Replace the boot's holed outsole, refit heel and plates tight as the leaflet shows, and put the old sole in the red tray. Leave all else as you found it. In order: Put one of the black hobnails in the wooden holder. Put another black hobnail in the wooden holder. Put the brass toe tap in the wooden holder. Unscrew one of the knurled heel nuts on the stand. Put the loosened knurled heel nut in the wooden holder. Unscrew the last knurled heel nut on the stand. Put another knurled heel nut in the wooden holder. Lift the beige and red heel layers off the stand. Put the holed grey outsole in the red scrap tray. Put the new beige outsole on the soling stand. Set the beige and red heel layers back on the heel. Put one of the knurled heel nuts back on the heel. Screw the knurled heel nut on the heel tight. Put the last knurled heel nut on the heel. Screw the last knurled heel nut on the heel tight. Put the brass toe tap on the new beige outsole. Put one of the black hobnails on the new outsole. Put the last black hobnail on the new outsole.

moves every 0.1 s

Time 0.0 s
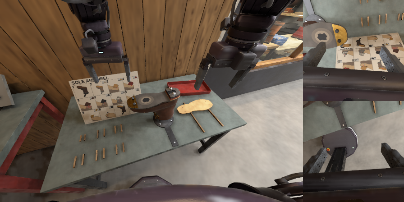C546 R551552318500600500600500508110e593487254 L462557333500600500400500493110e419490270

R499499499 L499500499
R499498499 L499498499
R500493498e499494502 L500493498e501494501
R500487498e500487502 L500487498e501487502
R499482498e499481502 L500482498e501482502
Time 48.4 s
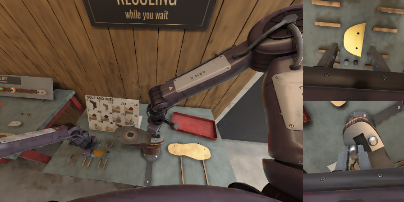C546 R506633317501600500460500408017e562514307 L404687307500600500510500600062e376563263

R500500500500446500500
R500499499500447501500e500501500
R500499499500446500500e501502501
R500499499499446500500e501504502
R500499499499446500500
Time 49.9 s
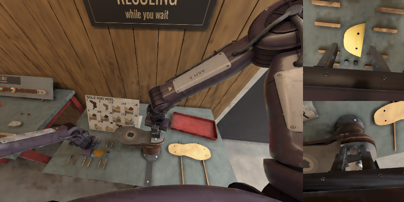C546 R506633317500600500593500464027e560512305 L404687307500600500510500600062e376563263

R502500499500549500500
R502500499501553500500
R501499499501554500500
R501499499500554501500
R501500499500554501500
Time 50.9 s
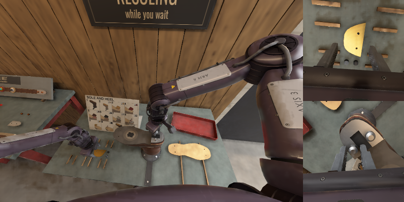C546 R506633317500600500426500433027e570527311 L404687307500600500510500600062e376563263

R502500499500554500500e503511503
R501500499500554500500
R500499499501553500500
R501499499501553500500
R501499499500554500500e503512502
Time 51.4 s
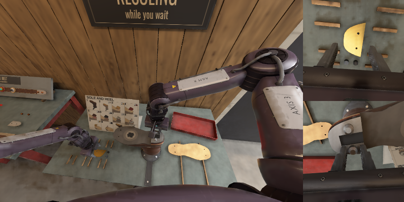C546 R506633317500600501404500529027e573534312 L404687307500600500510500600062e376563263

R501500499500554500500e499503501
R501500499500554500500e498498500
R501499498500553500500
R501499498500554500500e499499500
R501500499501554500500e498496500
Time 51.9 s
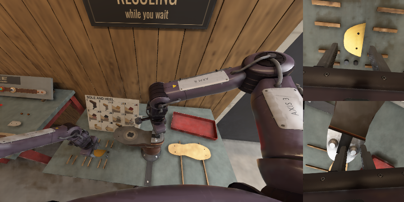C546 R506633317500600500477500597027e573535312 L404687307500600500510500600062e376563263

R501499499501554500500e499502501
R502500498500554500500e499499500
R502500499500552500500
R501499499500543500500
R501499499500533501473e501506501
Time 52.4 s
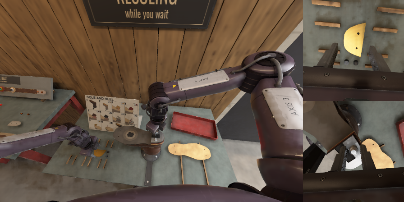C546 R506632317501600500562499578027e574536312 L404686307500600500510500600062e376563263

R501500499500521501500
R501500499500511500500
hold
hold
hold
hold
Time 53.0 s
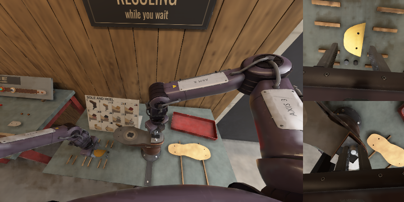C546 R506633317500600500582500558017e574537312 L404687307500600500510500600062e376563263

R501499499500489500500
R501499499500475500500
R501499499500461500500e496491499
R501499499500451500500
R501499499500448500500
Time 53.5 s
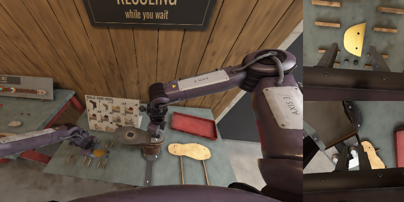C546 R506633317500600500538500592017e573534312 L404687307500600500510500600062e376563263

R501499499500447500500e494486498
R501499499500446500500
R501499499500446500500
R501499499500446500500
R501499499500446500500e492487497
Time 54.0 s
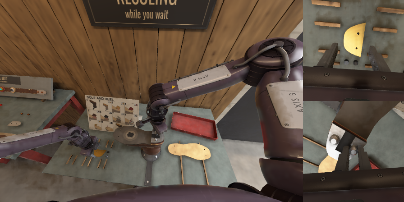C546 R506633317500600500449500586017e570527311 L404687307500600500510500600062e376563263

R501499499500446500500
R501499499500446500500
R501499499500446500500e490486496
R501499499500446499500
R501499499500446499500
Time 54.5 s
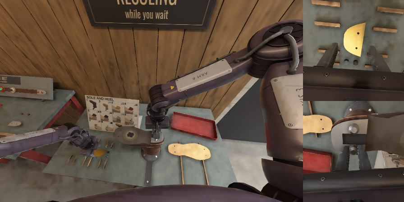C546 R506633317500600500401500489017e566520309 L404687307500600500510500600062e376563263

R501499499500447500500
R501499499500447500500e488485494
R501499499500446500500e491490496
R501499499500446500500e496498499
R501499499500446500500e501504502
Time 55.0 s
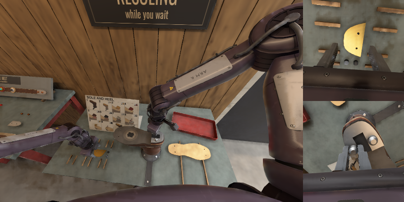C546 R506633317500600501459500409017e563514306 L404687307500600500510500600062e376563263

R501499499500446499500
R501499499500446499500e498502501
R501499499499446500500
R501499499499447500500e500502501
R501499499500446500500
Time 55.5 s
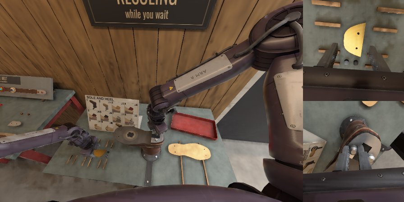C546 R506633317500600500558500418017e563514306 L404687307500600500510500600062e376563263

R501499499500448500500
R501499499500458500500
R501499499500470500500
R501499499500480500500
R501499499500488500515
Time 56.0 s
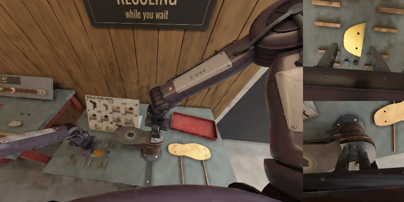C546 R506633317500600500597500476017e560511304 L404687307500600500510500600062e376563263

R501499499500492500511
R501499499500497499500
R501499499500511499500
R501499499500526500500
R501500499500540501500
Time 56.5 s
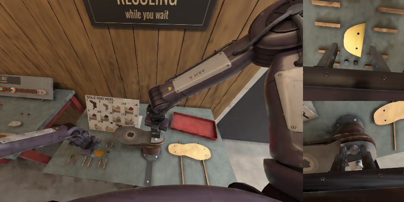C546 R506632317501600500595499470028e560512305 L404687307500600500510500600062e376563263

R502500499500549500500
R502500499500553500500
R501499499501554500500
R501499499501553500500
R501500499501554500500e506513505
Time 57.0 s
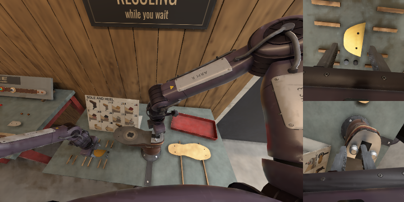C546 R506632317500600500520500402028e566519308 L404687307500600500510500600062e376563263

R501500498500554500500
R501499499500553501500
R501500499501554501500
R501500499501554500500e503512504
R501499499500554500500
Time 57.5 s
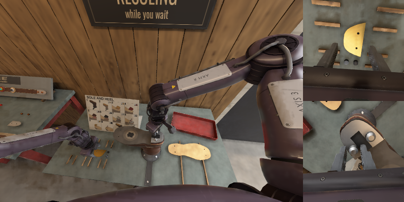C546 R506633317500600500426500433028e570527311 L404687307500600500510500600062e376563263

R501499499500554500500
R501500499500554500500e503513503
R501500499500553500500
R501500498500553500500
R501499498501554500500e502510502
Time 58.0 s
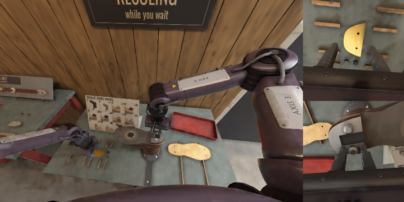C546 R506633317500600500404500530028e573534312 L404687307500600500510500600062e376563263

R501499499501554500500e500505501
R501500499500554500500e498499500
R501500499500554500500
R501499499500553500500e499499500
R501499499500554500500e498496500
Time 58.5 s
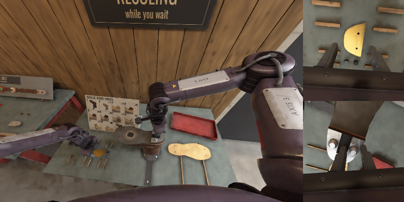C546 R506633317500600500467500595028e574535312 L404687307500600500510500600062e376563263

R501499499501554500500
R501500498500554500500e499501501
R501500499500552501500e498498500
R501499500501543500500
R502500498500533500473
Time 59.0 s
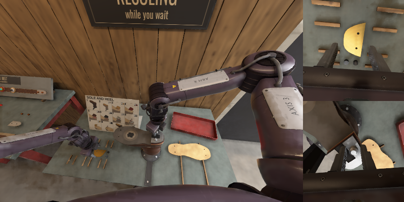C546 R506633317501600500567499574028e573536312 L404687307500600500510500600062e376563263

R501499499500521500500
R501499499500511500500
hold
R501500499500501501500
hold
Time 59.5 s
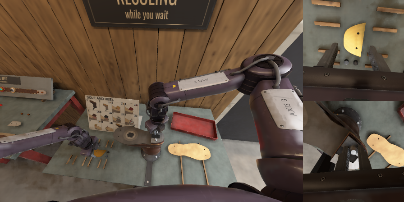C546 R506633317500600500582500558017e574537312 L404687307500600500510500600062e376563263

R501500499500500500500
hold
hold
R501500499500488500500
R501500499500475500500e497492499
R501500499500462500500
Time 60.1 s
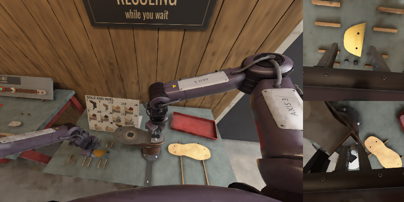C546 R506632317500600500570500572017e573535312 L404687307500600500510500600062e376563263

R501500499500451500500
R501500499500447500500e495489499
R501500499500446500500
R501500499500446500500
R501500499499446500500e493488498
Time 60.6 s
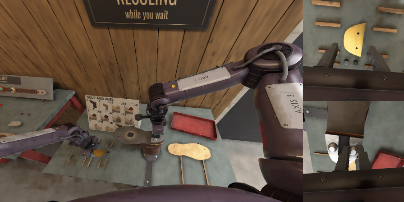C546 R506633317500600501478499598017e572530311 L404687307500600500510500600062e376563263

R501500499499446500500
R501500499500446500500
R501500499500446500500e491487497
R501500500500447500500
R501500500500446500500
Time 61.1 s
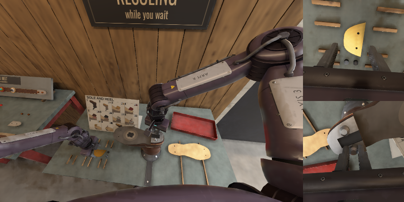C546 R506633317500600500405500530017e568522310 L404687307500600500510500600062e376563263

R501500500500446500500e490487496
R501500500500447500500
R501500500500446500500
R501500500500446500500e488487494
R501500500500446500500e493493497
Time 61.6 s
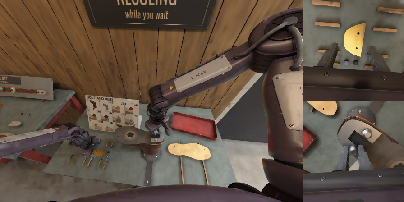C546 R506633317500600500419500441017e563515307 L404687307500600500510500600062e376563263

R500500500500446500500
R500500499500447500500e500502502
R500500499500446501500
R500500499500446501500e501502501
R500500499500447500500
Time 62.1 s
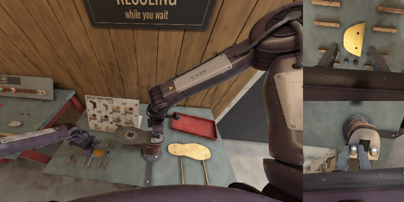C546 R506633317500600500510500400017e562514306 L404687307500600500510500600062e376563263

R500500499500446500500e500503501
R500500499500446500500
R500500499499448500500
R500500499499457500500
R501500499500469500500
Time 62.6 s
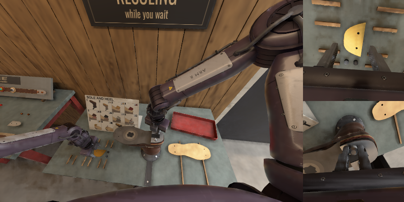C546 R506632317500600500592500460017e560511305 L404687307500600500510500600062e376563263

R501500499500480500500
R501500499500488500515
R501500499500493500510
hold
R501500499500510500500
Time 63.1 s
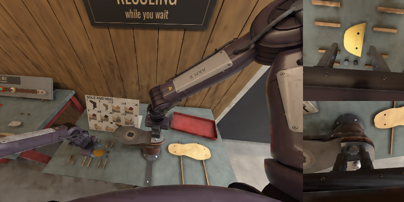C546 R506632317500600500598500482029e559510304 L404687307500600500510500600062e376563263

R501499499500526500500
R501499499500540500500
R502500499500549500500
R501500499501553500500
R501499499501554500500
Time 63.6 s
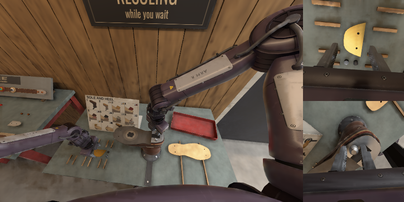C546 R506632317500600500566500425027e564516307 L404687307500600500510500600062e376563263

R501499498500554500500
R501500499500554500500e506512505
R501500499501554500500
R501499499501554500500
R501499499500553500500
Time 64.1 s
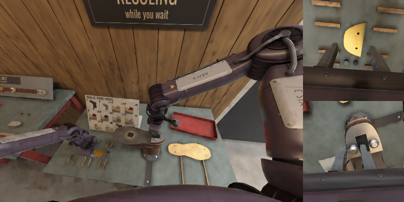C546 R506632317500600500459500409027e568523310 L404687307500600500510500600062e376563263

R502500499500553500500e505512504
R502500499501554500500
R501500499501554500500
R501500498500553500500
R501499499500553500500e503511502
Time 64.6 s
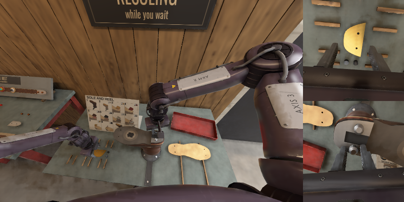C546 R506633317500600500401500489027e572531311 L404687307500600500510500600062e376563263

R501499499501554500500
R501499499501554500500
R501500498500553500500e501508502
R501500499500554500500e498497500
R501500499501554500500
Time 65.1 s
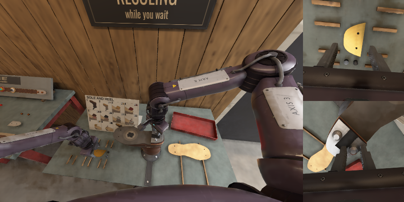C546 R506632317500600500440500580027e573534312 L404687307500600500510500600062e376563263

R501500498501554500500e500502501
R501499498500554501500e498498500
R501499499500554501500
R501500499500554500500e498498500
R501500499500552500500
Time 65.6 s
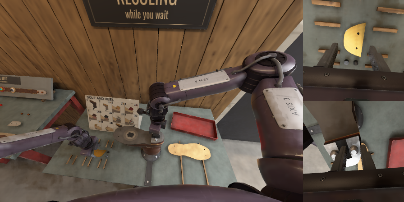C546 R506633317500600500539500592027e573534312 L404687307500600500510500600062e376563263

R501499499500543500500e501504501
R501499499500533500473
R501499499500521500500
R502500499500511500500
hold
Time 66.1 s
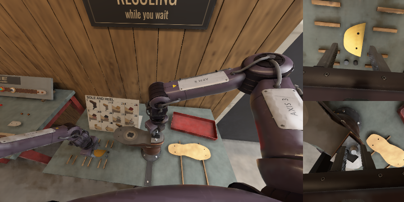C546 R506632317501600500580500559027e574537312 L404687307500600500510500600062e376563263

hold
hold
hold
hold
hold
R501499499500486500500
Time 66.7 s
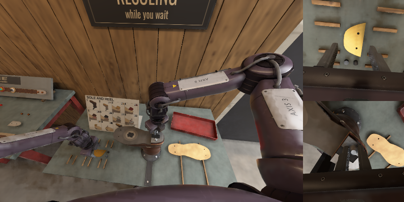C546 R506633317501600500580499560017e574537312 L404687307500600500510500600062e376563263

R501499499500470500500e497491499
R501499499500458500500
R501499499500450500500
R501499499500447500500e495490499
R501499499499446500500
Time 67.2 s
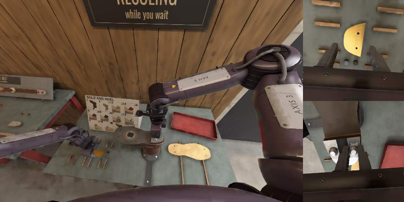C546 R506632317500600501514499599017e572532312 L404687307500600500510500600062e376563263

R501499499499446500500e493488498
R501499499500446500500
R501499499500446500500e492487497
R501499499500446500500
R501499499500446500500
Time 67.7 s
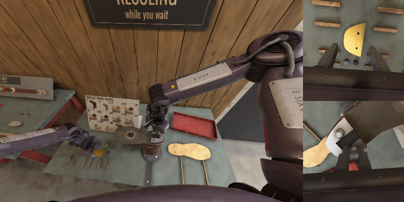C546 R506632317500600500416500554017e569524310 L404687307500600500510500600062e376563263

R501499500500447500500e490487496
R501499500500446500500
R501499500500446500500
R501499500500446500500e489487495
R501499499500446500500
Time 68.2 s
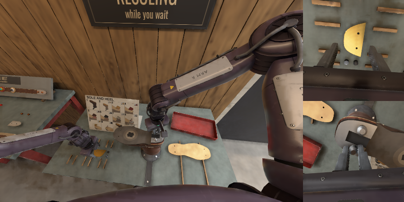C546 R506632317500600500411500454017e565517308 L404687307500600500510500600062e376563263

R501499499500446500500
R501499499500446500500e495497499
R501499499500446500500
R500499499500447500500e498501501
R500499499500447500500e499502501
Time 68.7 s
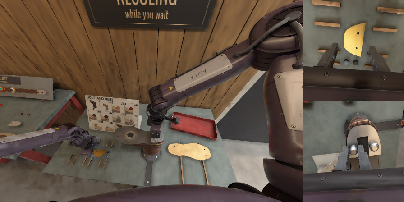C546 R506632317501600500494500400017e562514306 L404687307500600500510500600062e376563263

R501499499499446500500e500502501
R501499499500446500500e502504502
R501500499500446500500
R501500499500446500500e494495498
R501499499499448500500
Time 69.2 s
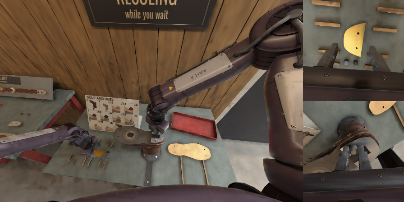C546 R506632317500600500583500444017e561513306 L404687307500600500510500600062e376563263

R501499499499455500500
R501499499500465500500
R501499499500480500500
R501498499
hold
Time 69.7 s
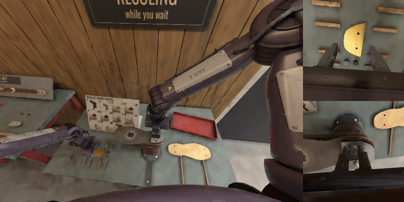C546 R506632317501600500599499484017e559510304 L404687307500600500510500600062e376563263

R501498499
hold
hold
hold
R502492498500509500500
R503486498500520500500
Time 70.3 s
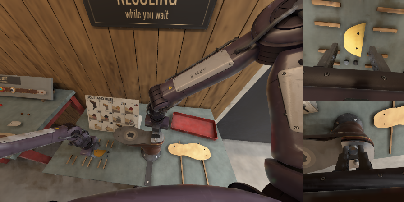C546 R506630317501600500598499478017e560509303 L404687307500600500510500600062e376563263

R506487495501525500500
R511490490501527500500
R519494485500532500500e521501497
R524498481500536501500e526502496
R528500478500540501500
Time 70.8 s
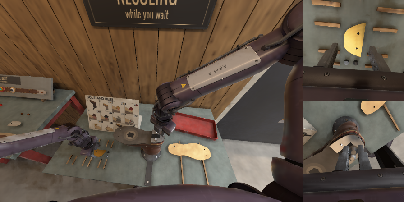C546 R513626311500600500570500428017e571509301 L404687307500600500510500600062e376563263

R530501476500543500500e536515498
R528506477500544500500e533521500
R525510480500544500500e529526501
R520514483500544499500e525529504
R517518486500544499500e518528504
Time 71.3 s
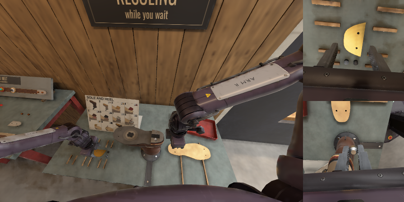C546 R527630300500600500493500400017e589520301 L404687307500600500510500600062e376563263

R513521489500544500500e517533504
R512524490501544500500e518542504
R511527491501544500500e514539503
R510528492501544500500e508530502
R509529492500544500500e505525501
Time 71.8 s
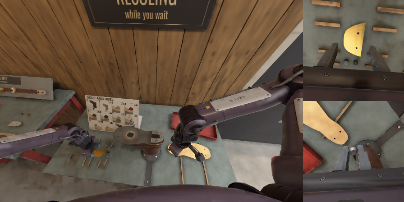C546 R533643296500600500425500433017e596540303 L404687307500600500510500600062e376563263

R508529493500544500500e506525499
R507529494501544500500e509532496 Le501502502
R506531494501540500500e509535495
R506539495501525501500e503530496
R505548496500509501500e500534495
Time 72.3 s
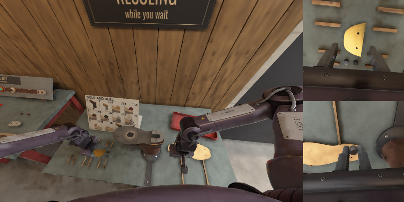C546 R537663293501600500400501508017e600556301 L404687307500600500510500600062e376563263

R502552498e498537495
R501552499
R500547499
R500540499e495529493
R501528499e498523492
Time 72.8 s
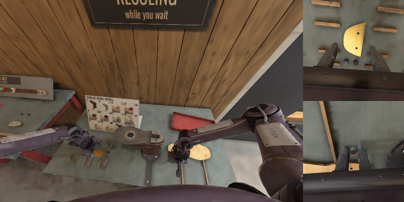C546 R537691292500600500400501509017e597575299 L404687307500600500510500600062e376563263

R501518499
R500512499
R501510499501500500518
R500505499
R500501500500500500500
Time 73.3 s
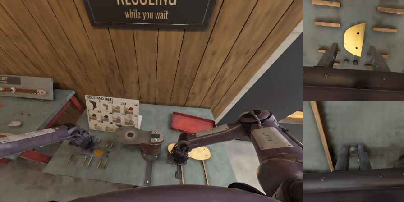C546 R537697292500600500400500509017e595579298 L404687307500600500510500600062e376563263

hold
R501500499
hold
hold
hold
R501488499
